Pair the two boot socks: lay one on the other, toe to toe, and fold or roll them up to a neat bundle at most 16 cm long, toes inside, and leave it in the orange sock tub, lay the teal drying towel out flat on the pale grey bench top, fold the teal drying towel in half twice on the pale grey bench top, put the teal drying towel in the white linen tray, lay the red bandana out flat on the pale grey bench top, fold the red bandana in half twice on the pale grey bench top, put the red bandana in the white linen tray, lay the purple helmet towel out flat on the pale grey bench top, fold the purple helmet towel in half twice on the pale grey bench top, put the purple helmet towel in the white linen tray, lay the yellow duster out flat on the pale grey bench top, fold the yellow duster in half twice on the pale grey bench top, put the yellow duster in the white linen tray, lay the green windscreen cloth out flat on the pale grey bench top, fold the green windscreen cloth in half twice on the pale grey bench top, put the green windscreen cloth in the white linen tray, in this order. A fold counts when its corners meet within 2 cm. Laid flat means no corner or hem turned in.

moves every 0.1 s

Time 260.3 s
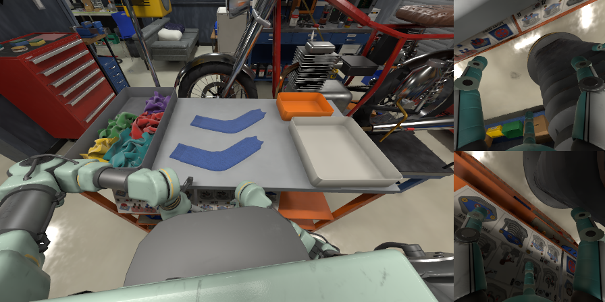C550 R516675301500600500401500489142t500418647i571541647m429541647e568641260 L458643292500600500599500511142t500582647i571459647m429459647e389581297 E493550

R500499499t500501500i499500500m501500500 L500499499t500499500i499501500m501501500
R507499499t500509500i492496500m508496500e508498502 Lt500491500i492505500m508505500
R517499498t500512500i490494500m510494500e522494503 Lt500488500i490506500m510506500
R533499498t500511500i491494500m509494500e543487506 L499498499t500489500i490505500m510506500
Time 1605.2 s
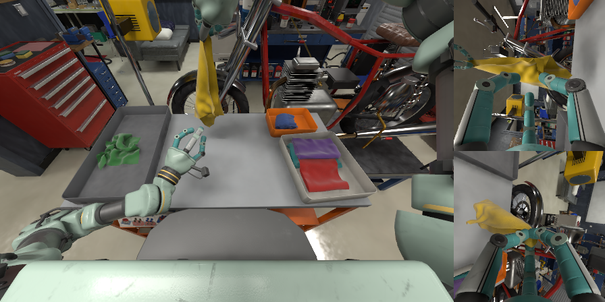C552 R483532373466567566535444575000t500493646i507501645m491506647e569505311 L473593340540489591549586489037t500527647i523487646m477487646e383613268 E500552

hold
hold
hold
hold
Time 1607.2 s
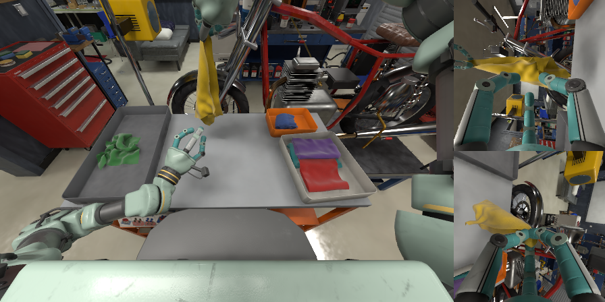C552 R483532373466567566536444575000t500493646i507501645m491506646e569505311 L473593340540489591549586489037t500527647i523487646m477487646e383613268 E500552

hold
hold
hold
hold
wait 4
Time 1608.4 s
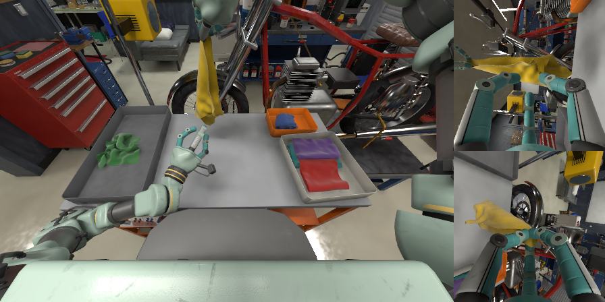C552 R483532373466567566535444575000t500493646i507501645m491506646e569505312 L476592342532489594550587493037t500527647i523487646m477487646e390618270 E500552

L523495513498480500500
L523495515498479500500
L521495516498480500500
L518496518498482500500
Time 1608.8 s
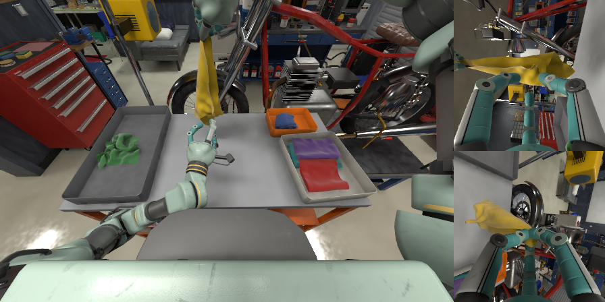C552 R483532373466567566536444575000t500493646i507501645m491506647e568505311 L482591347510491599550587502037t500527647i523487646m477487646e414630274 E500552

L514496520499485500500
L511496521499488500500
L508496519499491500500
L506496515499494500500
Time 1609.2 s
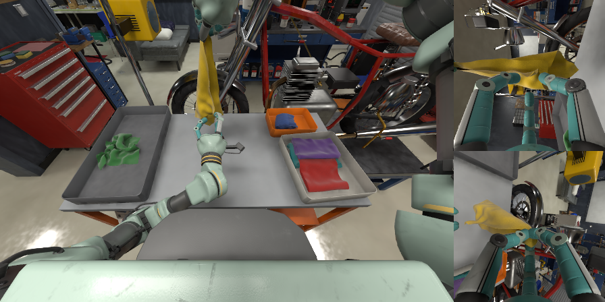C552 R483532373466567566536444575000t500493646i507501645m491506646e568505311 L485591354497493600549587508037t500527647i523487646m477487646e430632277 E500552

L504497508
L502498503
hold
hold
hold
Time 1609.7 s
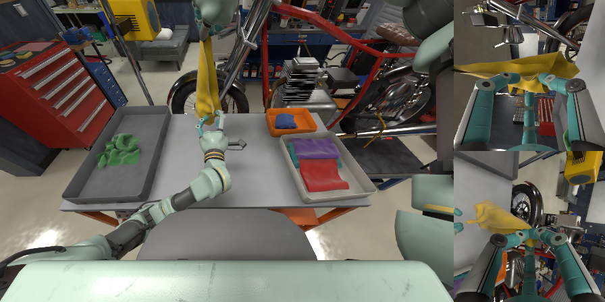C552 R483532373466567566536444575000t500493646i507501645m491506647e569505311 L486590356495493600549587509037t500527647i523487646m477487646e433632278 E500552

hold
hold
L499499499
hold
hold
L500498499
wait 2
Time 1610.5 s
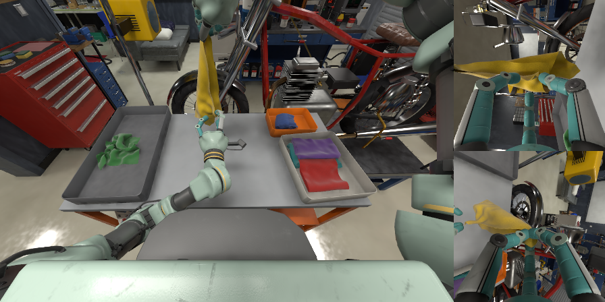C552 R483532373466567566536444575000t500493646i507501645m491506647e569505311 L485590356495493600549587508037t500527647i523487646m477487646e433632278 E500552

L500498501
L500498503
L499498506
L499497508
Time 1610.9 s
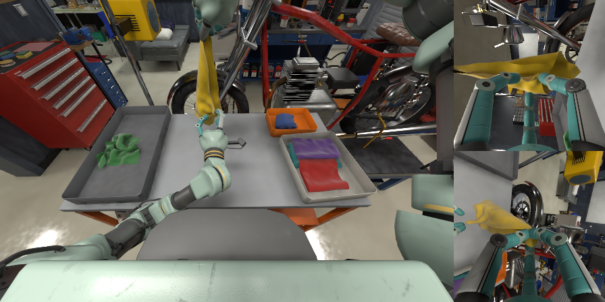C552 R483532373466567566536444575000t500493646i507501645m491506646e568505311 L485590357495493600549587508037t500527647i523487646m477487646e433631279 E500552

L499497509
L500498510
L500499510
L500499510
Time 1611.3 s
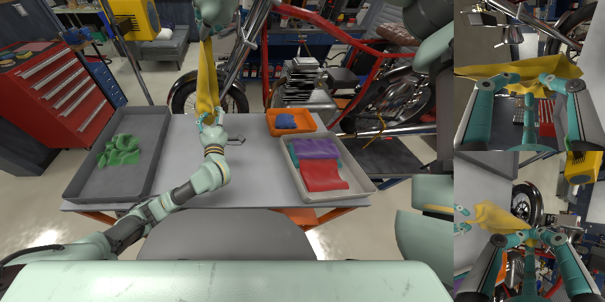C552 R483532373466567566536444575000t500493646i507501645m491506647e569505311 L485590361495493600549587509037t500527647i523487646m477487646e432630282 E500552

L499498509
L499498507
hold
hold
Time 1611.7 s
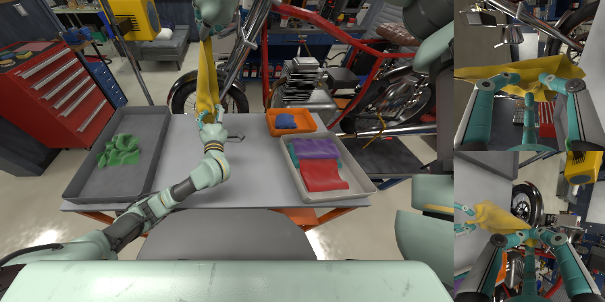C552 R483532373466567566536444575000t500493646i507501645m491506646e569505311 L485590363495493600549587509037t500527647i523487646m477487646e432629283 E500552

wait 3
L499499500t500495499i497501500m503502500
L498499501i497502500m504502500
L498499502t500495500i497502500m504502500
L498499501t500496500i497502500m504502500
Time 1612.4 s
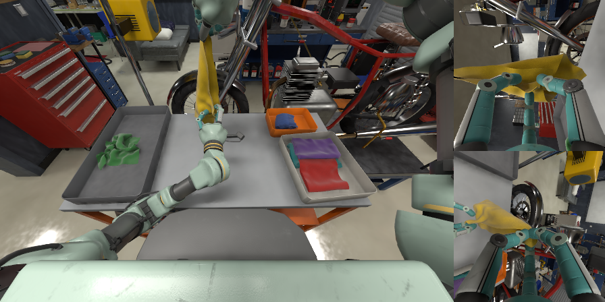C552 R483532373466567566536444575000t500493646i507501645m491506646e569505311 L485590364495493600549587509030t500522646i520489646m480489646e431628284 E500552

L498498501i497502500m503502500
Lt500497499i496502499m505503498
L499498499t500499500i498501500m501501500
Lt500496499i496502498m505503498
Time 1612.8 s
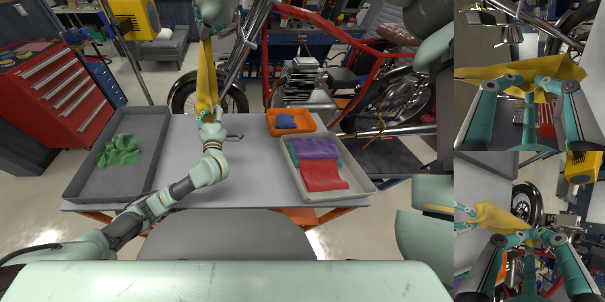C552 R483532373466567566536444575000t500493646i507501645m491506647e569505311 L484590364495493600549587508022t500519646i517490646m484491646e430628284 E500552

Lt500491497i490506495m511506495
Lt500499500i498501500m502501500
Lt500498501i500500502m500500502
Li502499503m498499503
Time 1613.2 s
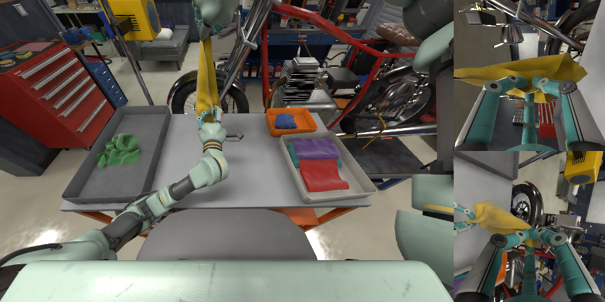C552 R483532373466567566536444575000t500493646i507501645m491506646e569505311 L484590364495493600549587509012t500515645i512493645m489493645e430628284 E500552

Lt500498501i499500502m501500502
Lt500496501i497502501m503502501
Li496502500m504502500
Lt500495500i496503500m505503500
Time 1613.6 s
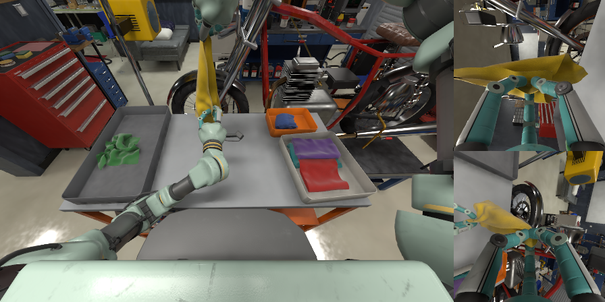C552 R483532373466567566536444575000t500493646i507501645m491506646e569505311 L484590364495493600549587508008t500511647i511494647m490494647e430628284 E500552

Lt500494500i495503500m505503500
Lm505503500
Lt500494499i495503499m506504499
Lt500493499i494503499
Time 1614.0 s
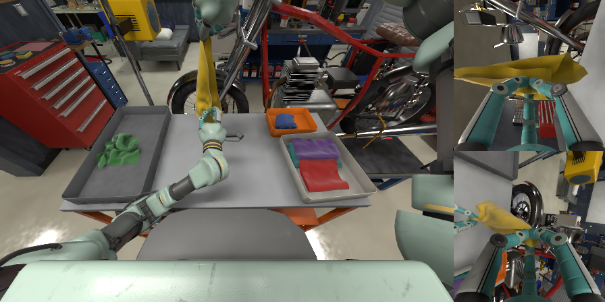C552 R483532373466567566536444575000t500493646i507501645m491506646e569505311 L484590364495493600549587508002t500508648i508496648m492494649e430628284 E500552

Lt500492499i494503499m503503498
Lt500497498i493503499
Lt500493496i494502497m509507495
Lt500488493i487507492m517512490
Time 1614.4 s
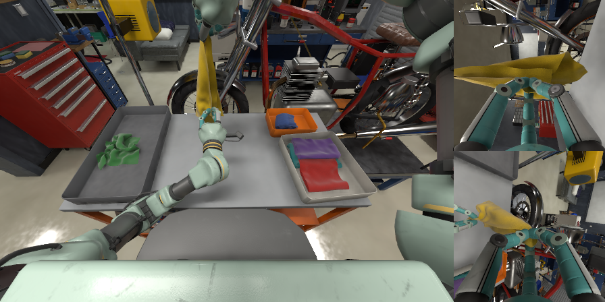C552 R483532373466567566536444575000t500493646i507501645m491506646e569505311 L484590364495493600549587508000t500506648i506498648m490493650e430628284 E500552

Lt500482490i481510486m525515484
Lt500499497i501498499m502502498
hold
hold
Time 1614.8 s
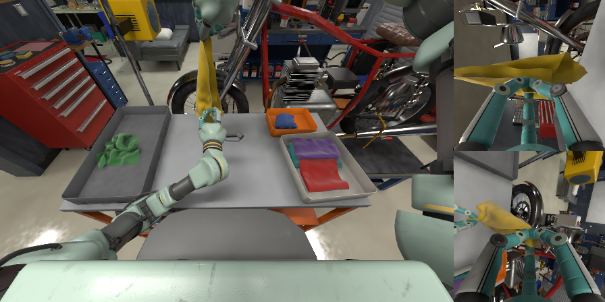C552 R483532373466567566536444575000t500493646i507501645m491506646e569505311 L484590364495493600549587508001t500507647i507498647m491493649e430628284 E500552

Lt500498498i498499498m503503498
Lm503503497
Li497501497
Lm504503497
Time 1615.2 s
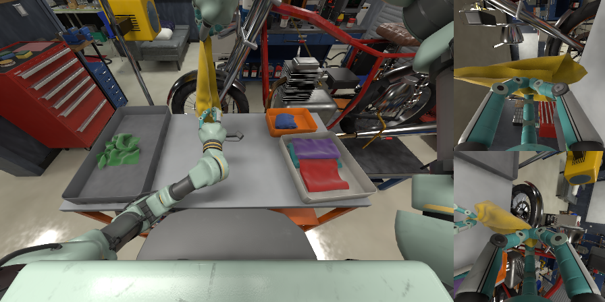C552 R483532373466567566536444575000t500493646i507501645m491506647e569505311 L484590364495493600549587508001t500507646i507497646m491493648e430628284 E500552

Lm505504497
Lt500498499
Lm505504496
hold
